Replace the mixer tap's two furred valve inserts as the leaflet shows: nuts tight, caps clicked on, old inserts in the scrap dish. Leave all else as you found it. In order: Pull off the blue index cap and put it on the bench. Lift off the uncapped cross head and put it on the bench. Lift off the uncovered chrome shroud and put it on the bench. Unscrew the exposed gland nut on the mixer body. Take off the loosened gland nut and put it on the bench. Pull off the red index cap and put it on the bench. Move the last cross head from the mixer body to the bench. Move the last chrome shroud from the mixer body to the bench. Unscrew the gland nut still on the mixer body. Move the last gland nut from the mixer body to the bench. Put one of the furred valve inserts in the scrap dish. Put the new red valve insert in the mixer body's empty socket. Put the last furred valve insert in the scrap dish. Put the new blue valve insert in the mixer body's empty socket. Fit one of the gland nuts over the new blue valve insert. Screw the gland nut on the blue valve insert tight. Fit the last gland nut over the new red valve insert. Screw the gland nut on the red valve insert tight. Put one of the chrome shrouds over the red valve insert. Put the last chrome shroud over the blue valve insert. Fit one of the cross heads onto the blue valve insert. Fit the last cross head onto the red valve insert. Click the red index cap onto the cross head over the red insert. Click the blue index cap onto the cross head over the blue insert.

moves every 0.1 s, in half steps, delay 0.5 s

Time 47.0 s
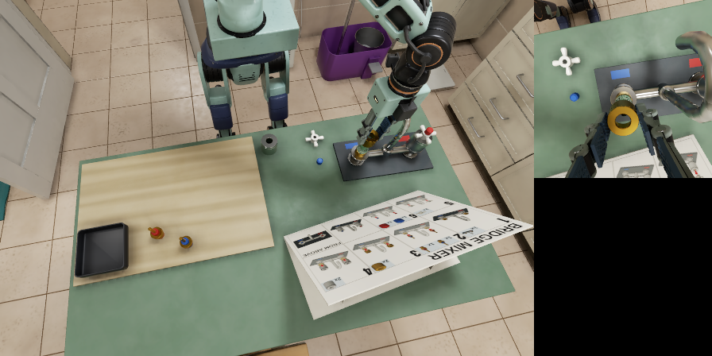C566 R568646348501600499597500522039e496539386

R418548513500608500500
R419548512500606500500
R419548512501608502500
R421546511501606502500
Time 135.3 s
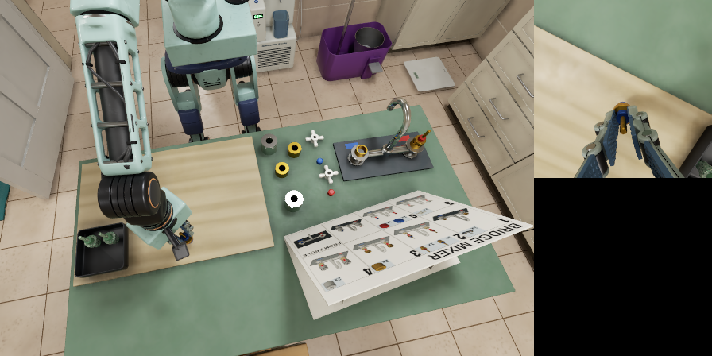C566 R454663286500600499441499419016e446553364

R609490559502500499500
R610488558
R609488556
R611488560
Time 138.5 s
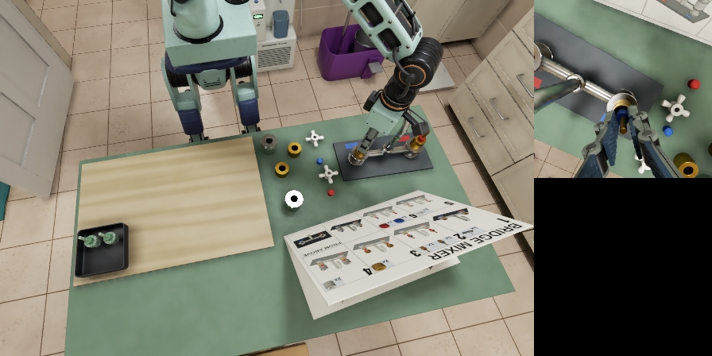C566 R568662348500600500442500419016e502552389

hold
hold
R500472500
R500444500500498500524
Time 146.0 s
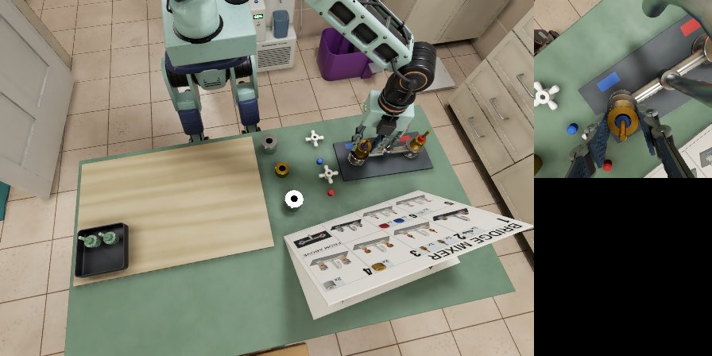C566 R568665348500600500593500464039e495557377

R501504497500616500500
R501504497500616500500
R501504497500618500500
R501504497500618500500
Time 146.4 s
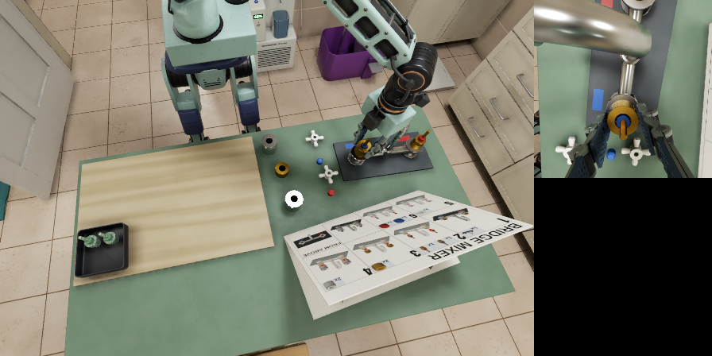C566 R568665348500600500533500406039e498554383

R501502497500618500500
R501502497500616500500
R502502499500616500500
R502502499499616498500
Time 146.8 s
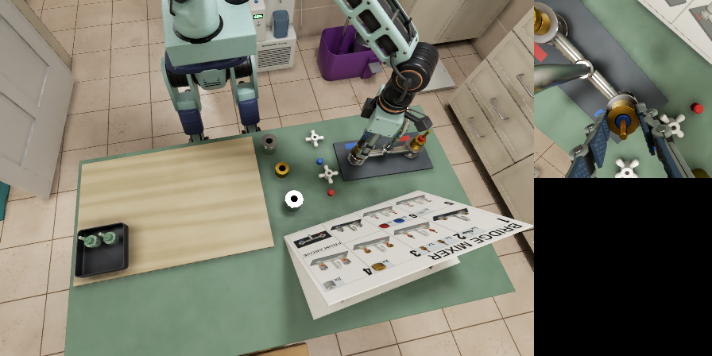C566 R568665348500600500451500413039e502553388

R502502499499618498500
R502502499500616500500
R502502499499616498500
R500502500499614498500
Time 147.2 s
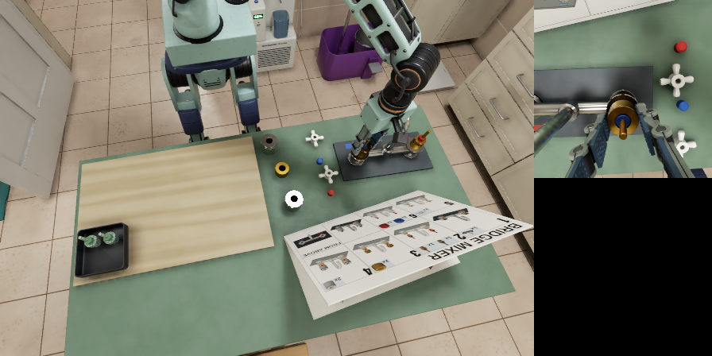C566 R568665348500600500402500481039e507553394

R502502499500614500500
R502502499500614500500
R502502499500602500500
R500502500500584500500
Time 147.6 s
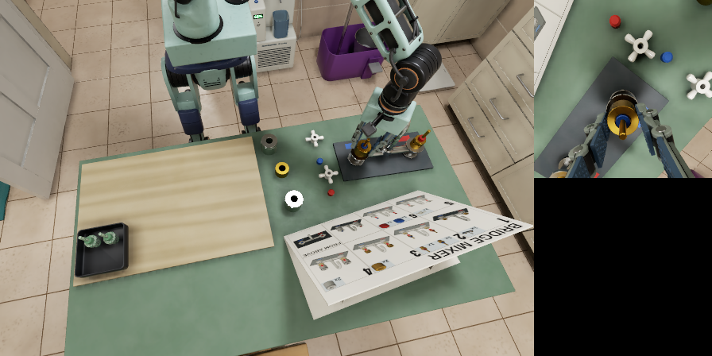C566 R568665348500600500423500564039e511553399

R502502499500546500500
R502502499500516500500
hold
hold
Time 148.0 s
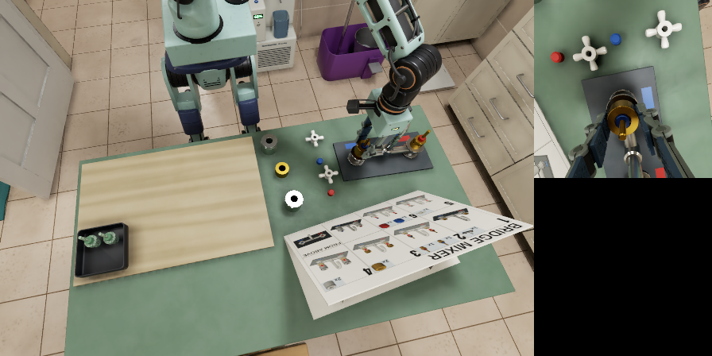C566 R568665348500600500495500600039e515555405

R500500500500500500500
hold
hold
hold
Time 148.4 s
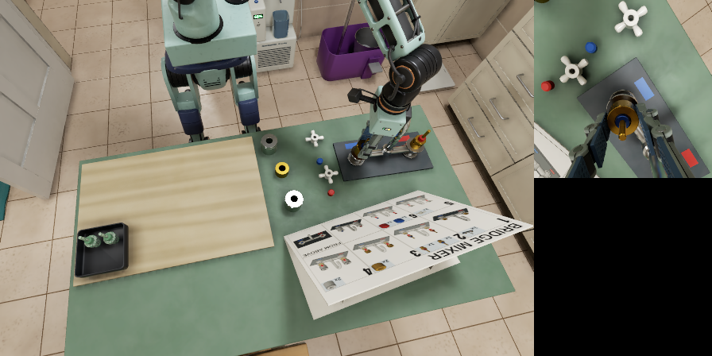C566 R568665348500600500516500599039e516555406

R500500500500500500515
R500500500500500500509
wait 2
R500500500500486500500
R502502499500454500500
R502502499500422500500
R500500500500400500500
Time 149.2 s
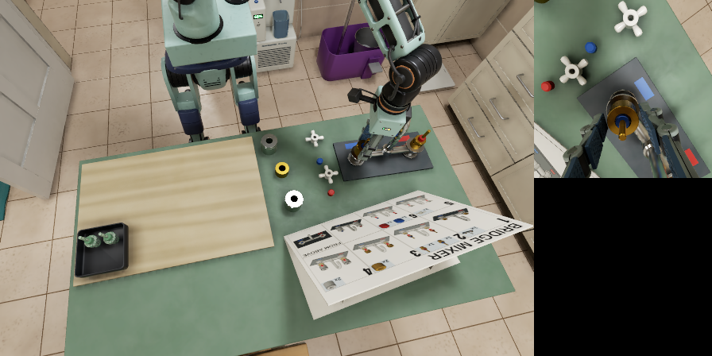C566 R568665348500600500516500599048e516555406

R500500500500386500500
R500500500500382500500
R500500500500384500500
R500500500500382500500
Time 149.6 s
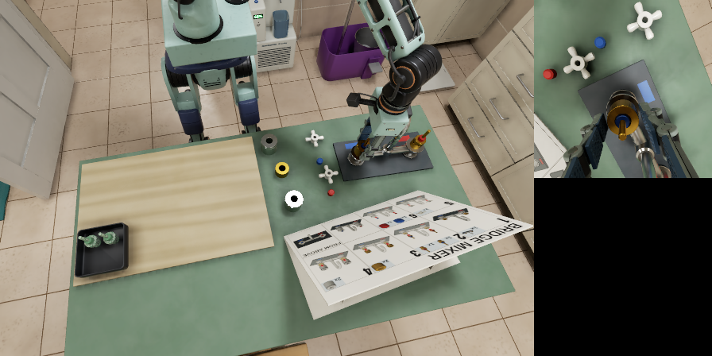C566 R569666348500600500484500599048e514555404

R500500500500380500500
R499500498500382500500
R498500501500384500500
R500500500500384500500
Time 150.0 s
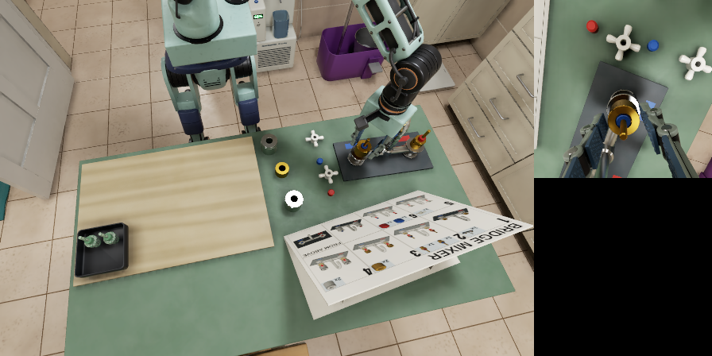C566 R569666348500600500414500552048e510553398

R500500500500384500500
R500500500500384500500
R500500500500382500500
R500500500500382500500
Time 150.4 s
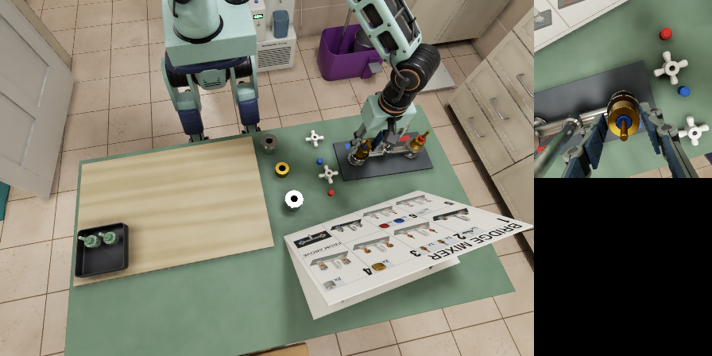C566 R568666348500600500406500465048e506553393

R500500500498382501500
R500502500498384501500
R500502500501396502500
R499500498501424502500
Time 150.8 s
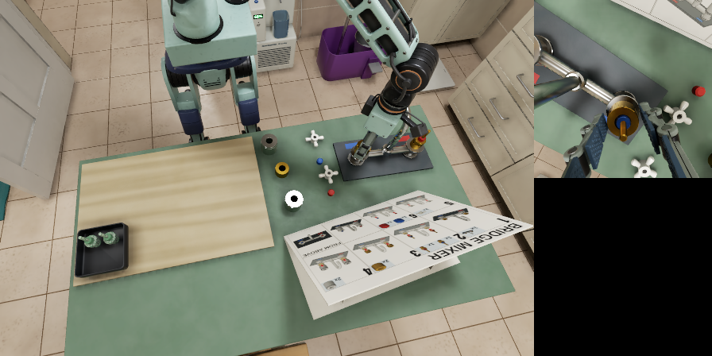C566 R569665348500600500468500405048e501553387

R500500500500450500500
R501500502500460500500
R500500500500462500500
R500500500500462500500
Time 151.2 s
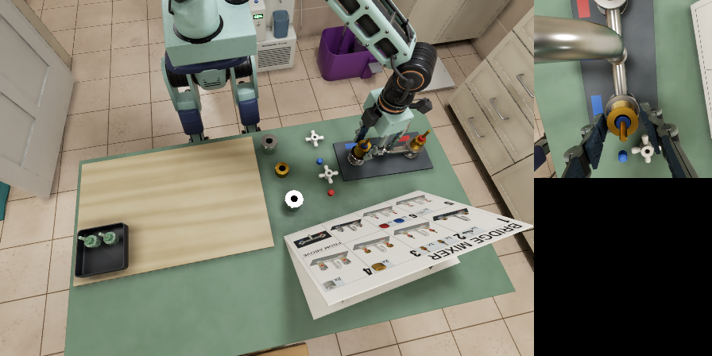C566 R569666348500600500550500414048e498555381

R498502501500454500500
R500502500500436500500
R499500498500436500479
R500498500500464500500
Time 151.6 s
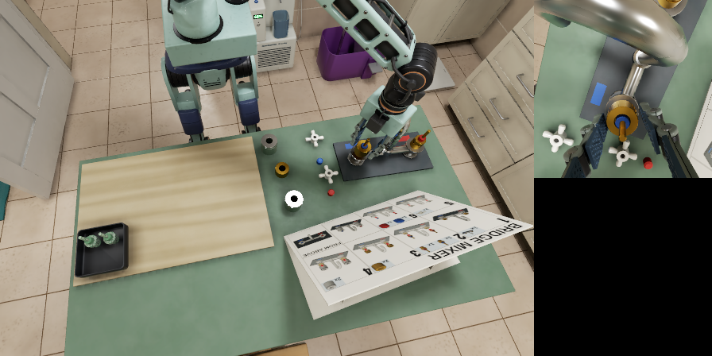C566 R569665348500600500577500436048e496556379

R500500500500490500500
hold
hold
hold
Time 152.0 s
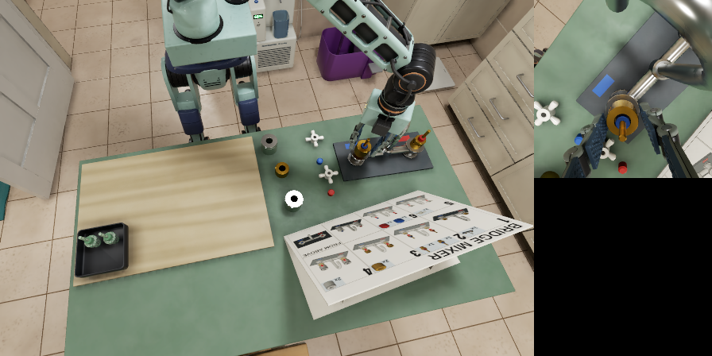C566 R569666348500600500597500474048e494557376

R501500502500514500500
R501502502500546500500
R501502502500568500500
R503500501500558500500
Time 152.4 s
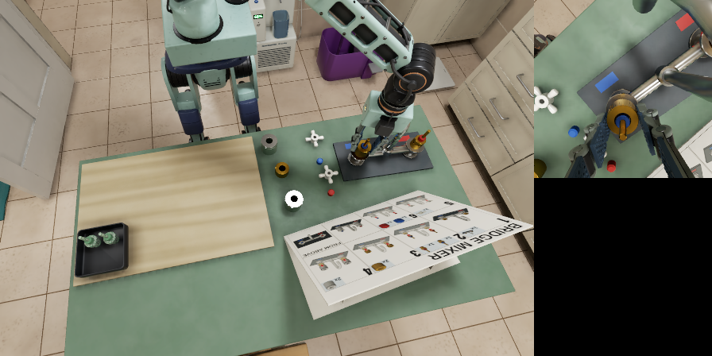C566 R568665348500600500598500478039e494558376

R503500501500544500500
R503500501500540500500
R503500501500538500500
R503500501502540499500
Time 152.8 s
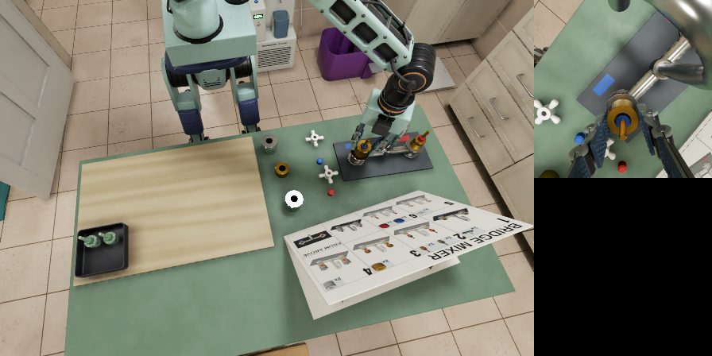C566 R568665348500600500587500451039e495557378

R503500501501552497500
R503500501499582498500
R503500501500606500500
R504500500500616500500
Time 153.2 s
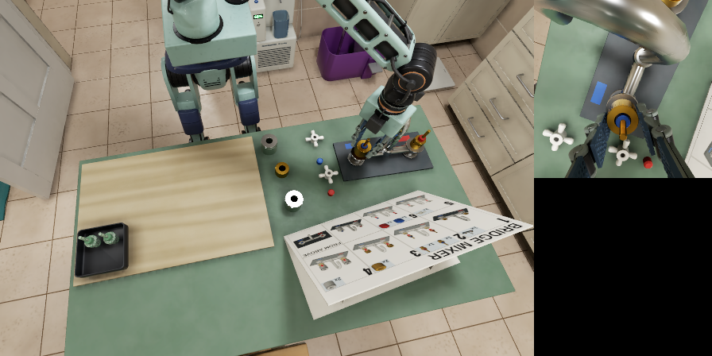C566 R568665348500600500567500426039e497556380

R503500498500604500500
R503500498499576498500
R503500498499550498500
R503500498499540498500
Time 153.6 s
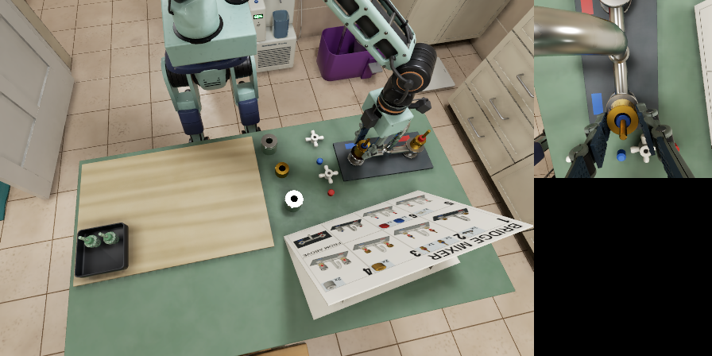C566 R568665348500600500515500401039e499554384

R503500498499540498500
R503500498500538500500
R503500498500550500500
R502500496499582498500
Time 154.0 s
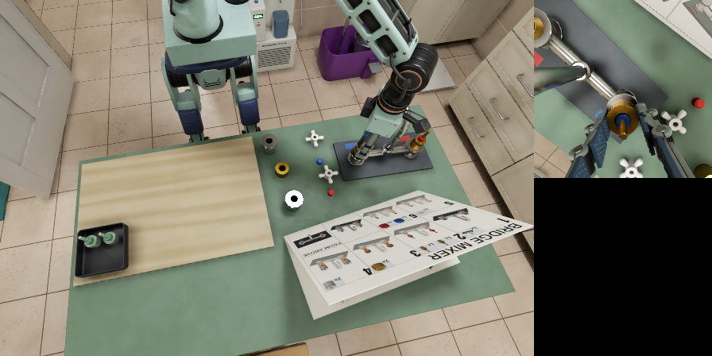C566 R568666348500600500456500410039e502553388

R502500496499608498500
R502500496499616498500
R502500496499618498500
R502500496499618498500
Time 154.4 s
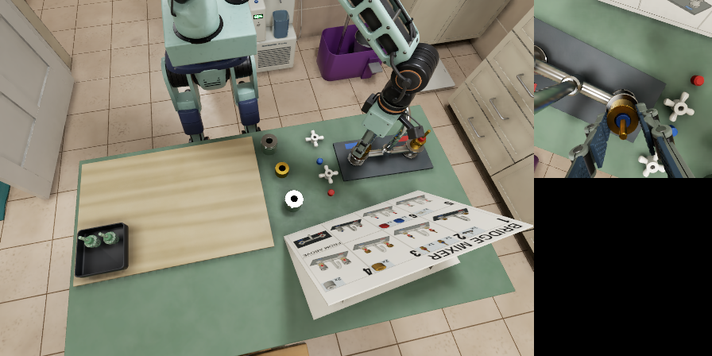C566 R568666348499600500429500429039e504553390

R501500497499616498500
R501500497499618498500
R501500497498616501500
R501500497498620501500
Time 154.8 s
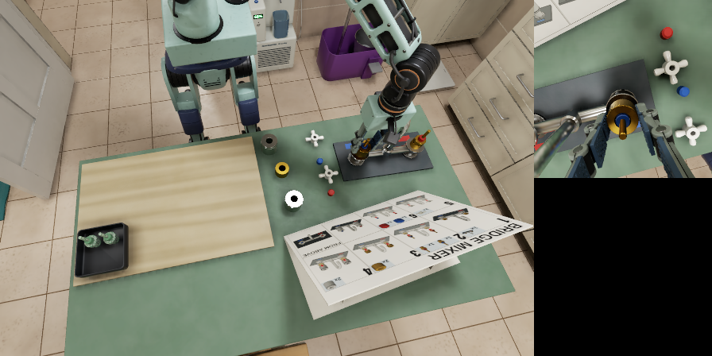C566 R568666349500600501400500506039e508553395

R499500498498612501500
R499500498500600500500
R499500498500578500500
R500500500498538501500
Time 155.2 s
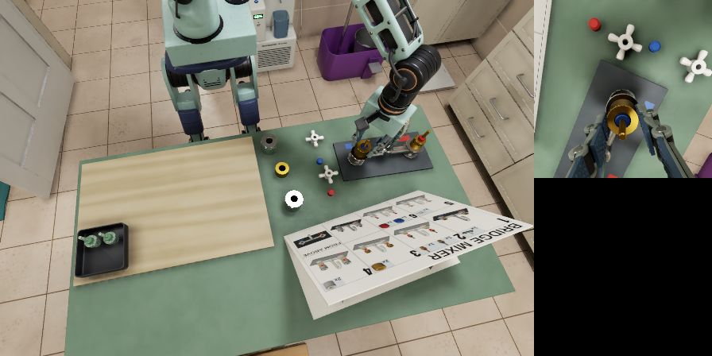C566 R569666348500600501442499581039e512554401

R500500500498510501500
hold
hold
R500500500500500500515
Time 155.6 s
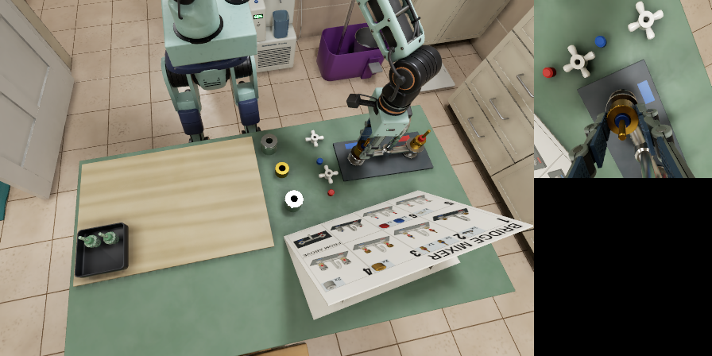C566 R569666348500600500512500599039e516555405

R500500500500500500509
hold
hold
R498500501498486501500
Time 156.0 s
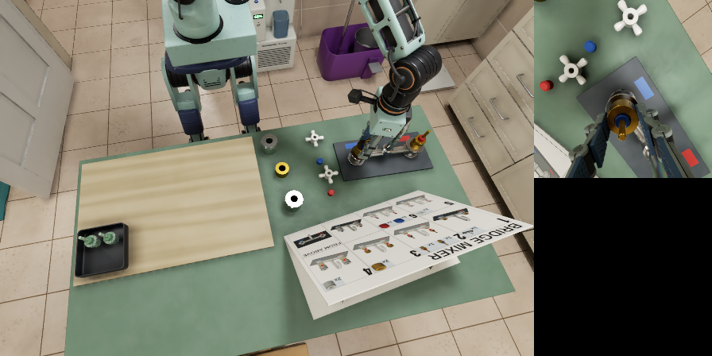C566 R569666348500600500516500599039e516556406

R498500501498454501500
R500500500500422500500
R499500498500398500500
R499500498500386500500
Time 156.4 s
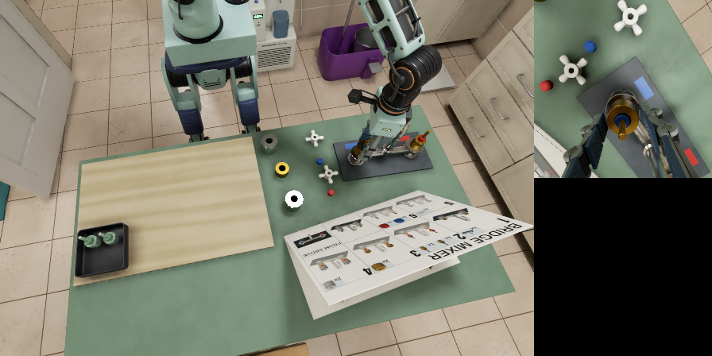C566 R569666348500600500516500599048e516556406

R500500500500384500500
R502500499500382500500
R500500500500384500500
R500500500500384500500
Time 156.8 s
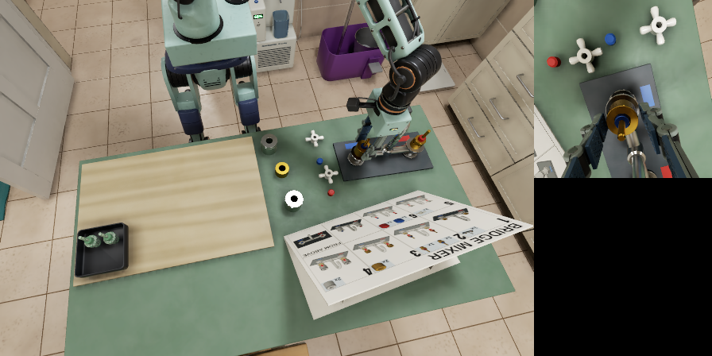C566 R568666348500600500464500593048e513554403

R500500500500384500500
R500500500500384500500
R500500500500382500500
R500500500500384500500
